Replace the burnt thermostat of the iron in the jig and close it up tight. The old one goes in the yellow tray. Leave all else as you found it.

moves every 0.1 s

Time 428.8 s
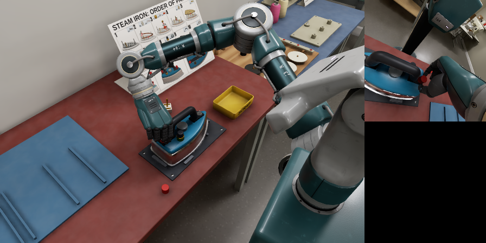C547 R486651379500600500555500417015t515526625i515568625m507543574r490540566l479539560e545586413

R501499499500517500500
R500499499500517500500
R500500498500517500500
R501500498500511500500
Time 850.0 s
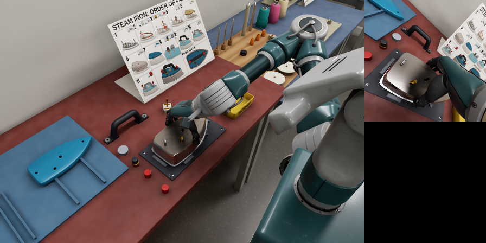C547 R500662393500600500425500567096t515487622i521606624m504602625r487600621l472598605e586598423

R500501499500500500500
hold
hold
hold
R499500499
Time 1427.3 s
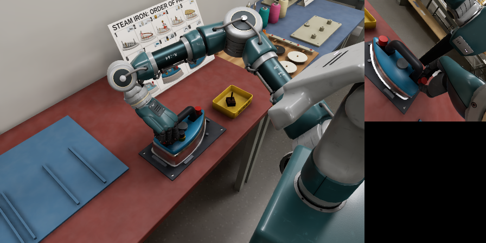C547 R488650377500600499591500458010t516530624i524553625m506557625r490540565l478539558e538588411

R500500499501502500500t500505499r500500497
R500500499501509500500t500506499i499496499m500495498r500500497l501501498
R499500499500516500500t500508498i499494499m500494498r500500497l501501498
R500500499500518500500t500508498i499494498m500493497r500500497l500500498
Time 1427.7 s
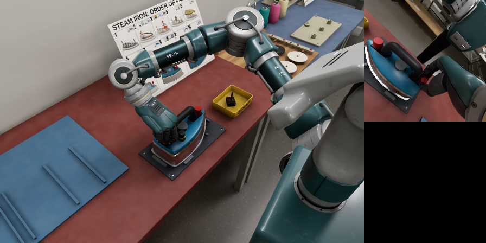C547 R488650378500600500585500447006t515533624i524553625m506556625r490540561l479540555e539588412

R500501499500519500500t501508498r500501497l500500498e511499505
R499501500500519500500l500500498
R499500500500519501500t503508498m499492497r500501498l500501498
R499500500501519501500l500501498
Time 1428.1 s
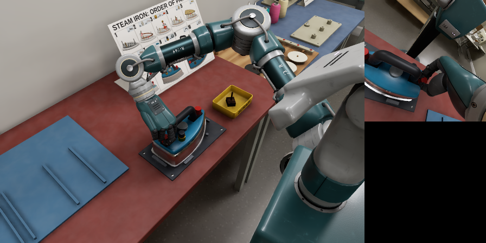C547 R488650378500600499567500426006t514534623i524552625m506557626r490541558l479540553e544587414

R499500500501519500500i498495498r500501499
R500500500500518500500
R500500500500519501500
R500500499500519501500i498494498m500491496r499501499l500501499
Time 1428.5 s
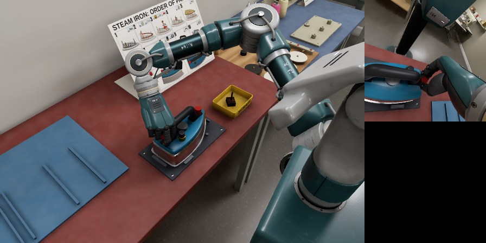C547 R488650378500600500544500410006t515534623i524553625m506557626r490542557l479541551e550588417

R500500499500519500500
R500500499501519500500
R500500499501519500500e515496502
R500500500500518500500
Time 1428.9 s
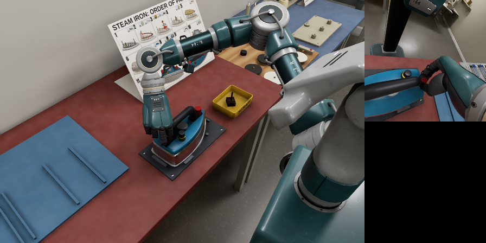C547 R488650377500600500517500401006t515534624i524552625m506556626r490543556l478542551e557587418

R499500500500516500500
R500500500500510500500
hold
hold
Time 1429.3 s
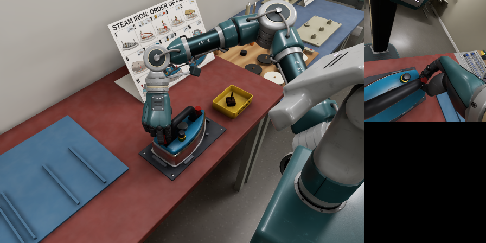C547 R488650377500600499502499400006t515534624i524553626m506556626r490543556l478542551e561586419

R500500499
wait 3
Rt502505499i499495498m500494497
Rt501502500i499498500m500498499
Rt500499500i500501500m500501500
Rt500499500i500501500m500502500
Rt500498500i500502500m500502500
Rt500497500i500502500m500503500
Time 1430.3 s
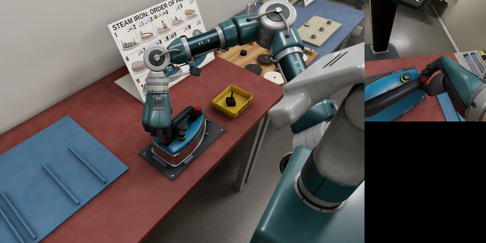C547 R488650378500600500502500400010t515532624i525555626m506558626r490542556l478542550e561586419

Rt500495500i499507499m500507500r500499501l501499501
Rt500494500i500514499m500509499r500499505l500499504
Ri499511499m500506499r500498506l501499505
Rt500499500i500505500r500498506l501499505
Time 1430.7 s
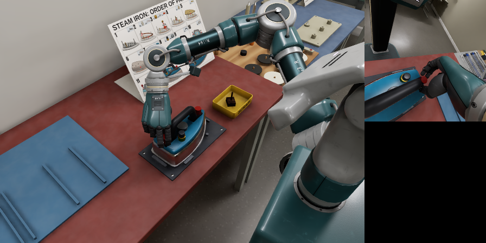C547 R487651378500600500502500400026t515526624i524567625m506567625r490541560l478541554e561586419

R501499498500499500500t500501500r500499505l501499504
R501499499500492500500l501499503
R500500499501485500500r500501502l501499502
R499501499501482501500
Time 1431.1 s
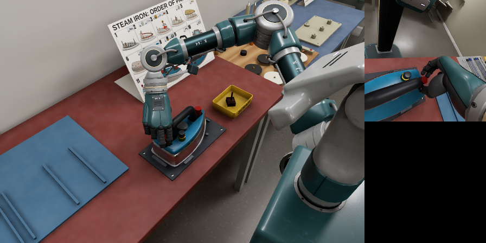C547 R488650378500600500513500401026t515527624i524567625m506567625r490540565l479539559e558587418

R500500498500481500500r500500501l500500501
R501499499500482500500
R501499499500482500500
R501500499501482500500
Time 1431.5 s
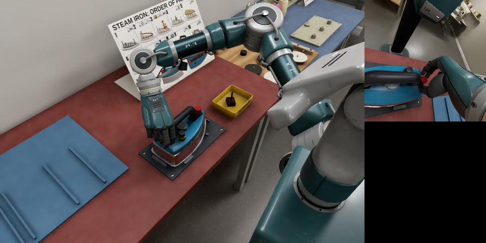C547 R488650378499600500540500408026t515527624i524567625m506567625r490540566l479539560e551588417

R500501499501481500500
R500500498500481500500
R501500498500482500500
R501500499501482500500e486498493
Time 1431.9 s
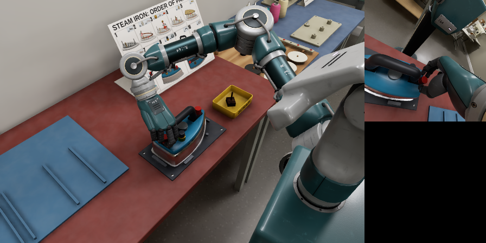C547 R488651378499600500564500423026t515527624i524567625m506567625r490540566l479539560e545588415

R501500499501482500500
R500500499500482500500
R500500499500482499500
R500499499500482499500
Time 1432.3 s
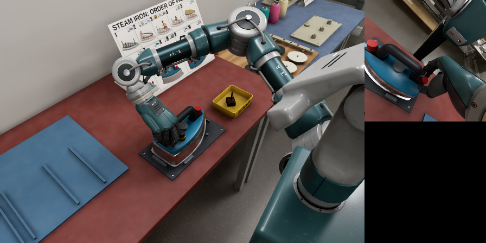C547 R488651378499600499582500443026t515527624i524567625m506567625r490540566l479539560e540588412

R500499498501483500500
R501500498501489500500
hold
hold
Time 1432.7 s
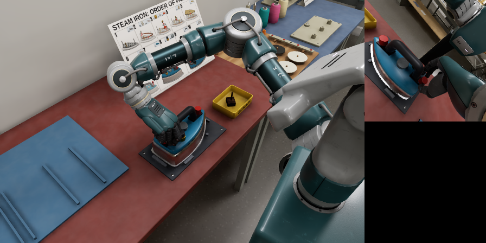C547 R488651378500600500591500458026t515527624i524567625m506567625r490540566l479539560e538588411

hold
Rt500504500i500495500m500495500
hold
Ri500495500m500495500
Rt500498500i500495500m500495500
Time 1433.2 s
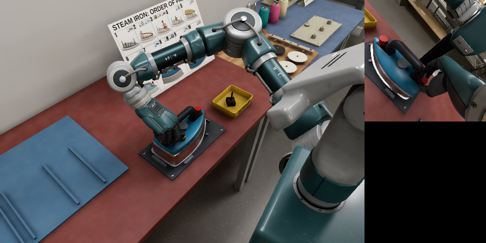C547 R488651378500600500591500458018t515529624i524562625m506562625r490540566l479539560e538588411

Ri500495500m500495500
Ri500495500m500495500
R500500499500504500500i500495500m500499500
R500500499500511500500i499494500
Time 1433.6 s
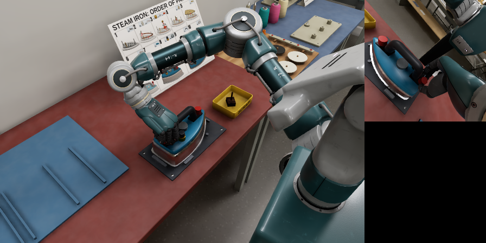C547 R488651378500600500590500456016t515527624i524557626m506558626r490540566l479539560e538588411

R500500500500517501500t500501500i499498499m500498499
R500500500500519501500t500506499i499497498m500495498r500500499l500500499
R499500499500519500500t500511498i499496498m500493498r500500497l501500497
R499500498500518500500t501511497i499495498m500493497e510498504
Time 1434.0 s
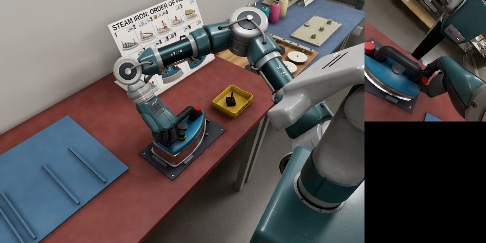C547 R488651378500600500575500434011t515530624i524554625m506558626r490540565l479539558e542589414

R499500498500518500500i499496499r500500497l501501497
R500499498500519500500t501509498i499496499m500491497r500500497
R500499498500519500500r500500497l500500498
R500500499501518501500t500508499i499497499m499492497r500500497l500500498
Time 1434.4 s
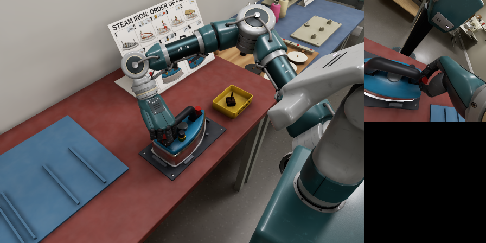C547 R488651378500600500554500416010t515531624i524553625m507558627r490540561l479540555e548588416

R499500499500518501500t501506498i499498499r500500497l500500498
R499500499500519500500t501507498i499497499r500501497l500501498
R499500499500519500500t501509498m500492496l500501498
R499500499501518500500t500509498i499495499m500491496r500501498
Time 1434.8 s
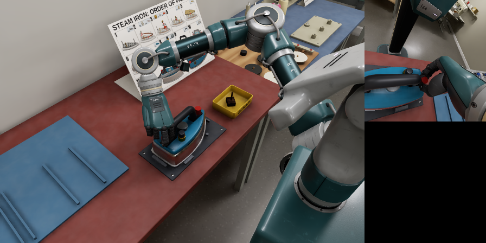C547 R488651378500600500528500404010t516531624i524554625m506558627r490541558l479541552e554588418

R499500499501518500500i499495498r500501499l500501499
R499500499500518501500r500501499l500501499e516496503
R499500500500514501500i499496498r500501499
R499500500500507501500t500510497i498495498m499490496r499501499
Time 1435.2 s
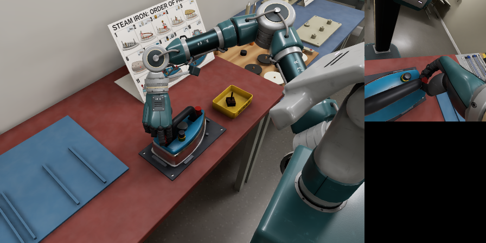C547 R488651377500600500504500400006t516534623i524553625m506557626r490542556l478542551e560586419

Rr499501499
R498500500501500500500
hold
Rr500501500
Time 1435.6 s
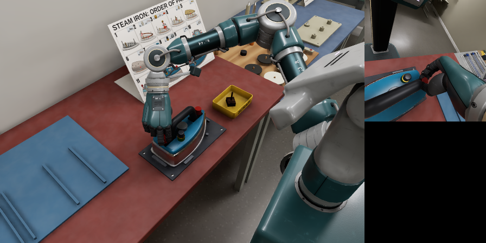C547 R488651378500600500502500400005t517534623i523552624m506557626r490542556l478542551e560586419

Rl501500500
Ri499496499
hold
R499500499
